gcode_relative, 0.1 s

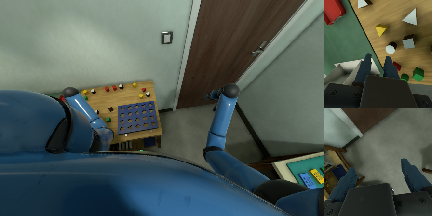R 585 -213 1031, 43 -1 -90, 0 -100 1, 94. L 303 715 940, -11 43 -89, -22 -89 -40, 28. Base. Camera 93 20 1636, 48 12 -87, 25 -97 0

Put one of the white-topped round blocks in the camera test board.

M100 (base) -2.4 3.9 0.2
